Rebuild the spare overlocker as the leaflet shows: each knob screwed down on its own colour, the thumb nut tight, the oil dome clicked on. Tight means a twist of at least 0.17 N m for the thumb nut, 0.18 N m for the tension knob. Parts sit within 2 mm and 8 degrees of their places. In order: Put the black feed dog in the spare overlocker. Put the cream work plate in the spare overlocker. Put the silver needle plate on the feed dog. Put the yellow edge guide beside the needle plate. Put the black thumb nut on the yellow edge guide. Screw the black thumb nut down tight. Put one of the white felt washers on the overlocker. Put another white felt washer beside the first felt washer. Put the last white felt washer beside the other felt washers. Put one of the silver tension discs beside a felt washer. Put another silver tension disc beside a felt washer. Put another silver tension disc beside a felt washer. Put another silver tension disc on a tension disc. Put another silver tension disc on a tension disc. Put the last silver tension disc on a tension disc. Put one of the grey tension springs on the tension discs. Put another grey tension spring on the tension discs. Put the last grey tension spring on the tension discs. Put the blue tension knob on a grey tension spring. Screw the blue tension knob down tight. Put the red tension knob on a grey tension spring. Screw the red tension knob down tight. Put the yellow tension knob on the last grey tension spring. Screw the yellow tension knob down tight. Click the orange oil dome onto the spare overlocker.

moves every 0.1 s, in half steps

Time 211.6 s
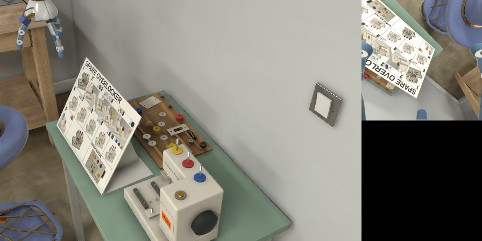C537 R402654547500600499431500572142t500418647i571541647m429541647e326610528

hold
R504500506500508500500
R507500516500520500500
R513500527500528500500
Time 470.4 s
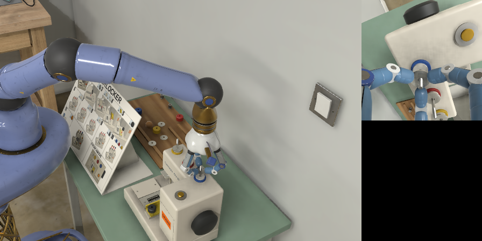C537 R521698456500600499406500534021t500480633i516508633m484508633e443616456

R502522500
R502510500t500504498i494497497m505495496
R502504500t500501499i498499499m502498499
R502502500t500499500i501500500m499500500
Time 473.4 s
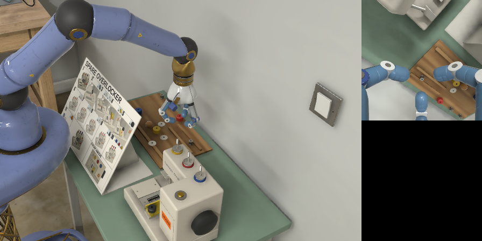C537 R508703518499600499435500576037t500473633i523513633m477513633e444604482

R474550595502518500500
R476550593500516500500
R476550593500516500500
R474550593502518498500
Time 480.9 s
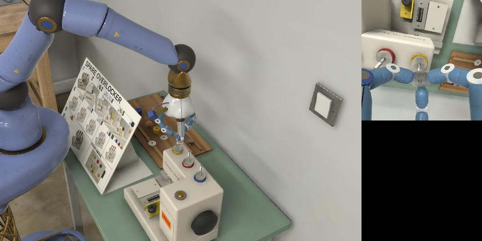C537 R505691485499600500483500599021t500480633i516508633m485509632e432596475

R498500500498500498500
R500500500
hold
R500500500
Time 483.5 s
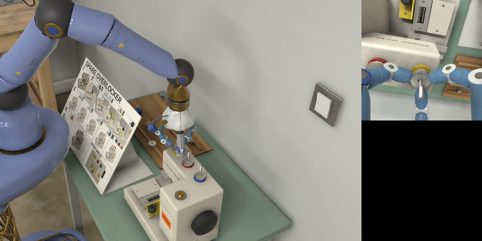C537 R505701484499600499483501599027t500476633i517510633m482510633e435599474

hold
hold
hold
hold
hold
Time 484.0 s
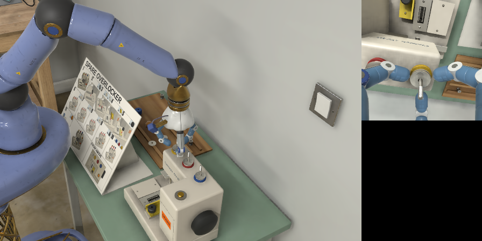C537 R505701484499600499483501599036t500474633i523513633m477513633e435599474

R500468498
R502440500t500501500i499500500m501500500
R501440514500492500500
R501456534500482502500
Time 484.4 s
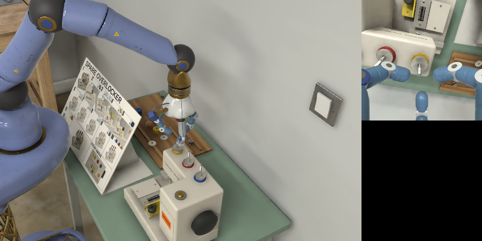C537 R505690486500600499478501598035t500474633i522513633m478513633e432596476

R500484560500476502500e504500510
R497510580500474500500
R491534586500476500500
R487548586502480500500
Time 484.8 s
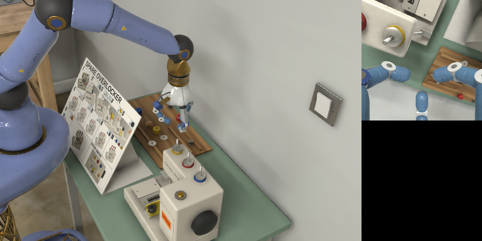C537 R504694503499600499461501592035t500475633i522513633m478513633e434597479

R485556581502482500500
R483560577500482500500
R485562577500482500500
R487562578502484500500
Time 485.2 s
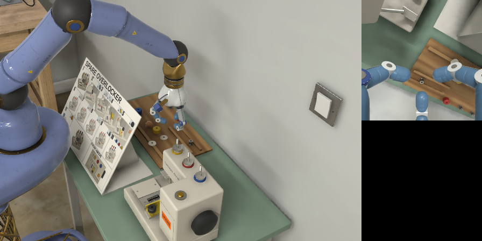C537 R501707520499600499449500586035t500475633i522513633m478513633e441601485

R487564576502484498500
R485566575500484498500
R483566575500484500500
R485566575500482500500
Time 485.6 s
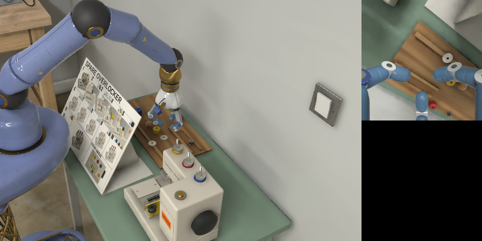C537 R498722537499600499438500579035t500475633i522513633m478513633e450608494

R485564575502482498500
R483566575502484498500
R483570569500484498500
R488572562500482498500
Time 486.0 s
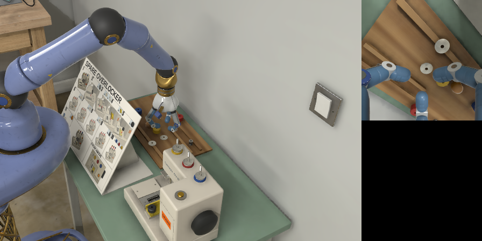C537 R495738553499600499428500570035t500475633i522513633m478513633e457619506

R492572544500484500500
R499566524502488498500
R500540510502494498500
R500512502
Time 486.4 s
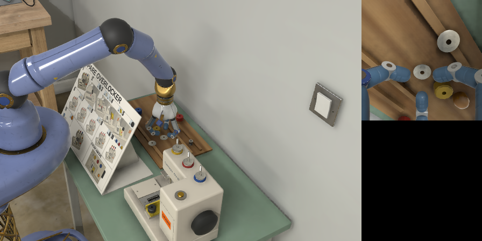C537 R495749558499600499424500564035t500475633i522513633m478513633e461628512

hold
R500498500
R500500500
R500508502
R500518502
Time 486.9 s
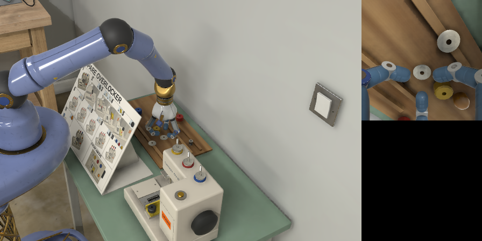C537 R494750558500600499424500565035t500475633i522513633m478513633e461629513

R500520502e508518500
R498518502
R500512500
R500508500
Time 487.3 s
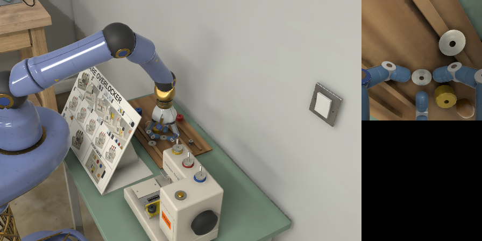C537 R494754558500600499424500565035t500475633i522513633m478513633e463632513

R500504500
hold
Rt500503500i498498500m502498500
Rt500505500i496497500m504497500
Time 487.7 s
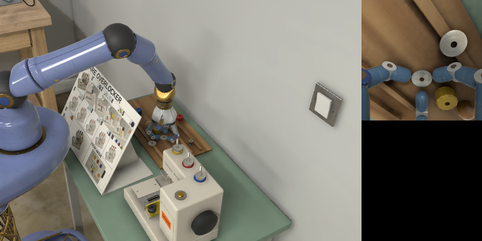C537 R494754558500600499424500565032t500476633i521512633m479512633e463632513

Ri496497500m504497500
Rt500504500i495498500m505498500
Rt500503500i495498500m505498500
Rt500503500i495498500m505498500
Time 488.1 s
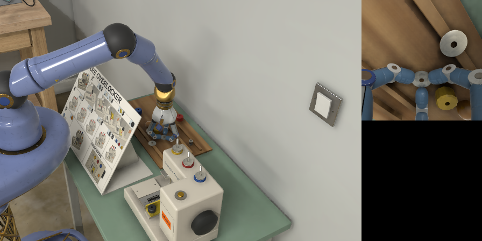C537 R494754558500600499424500565021t500481633i516509633m484510633e463632513

Rt500504500i496497500m504497500
Rt500501499i497498498m502498498
Rt500503497i495497495m505497495
Rt500505495i492495493m508495493
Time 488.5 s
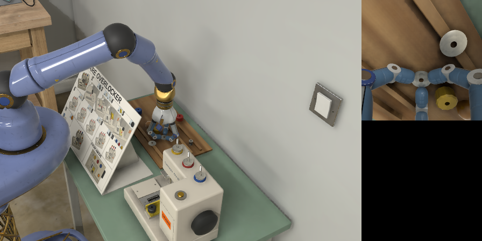C537 R494754558500600499424500565021t500481633i516509633m484509633e463632513

Rt500505496i492496494
Rm507496496
hold
hold
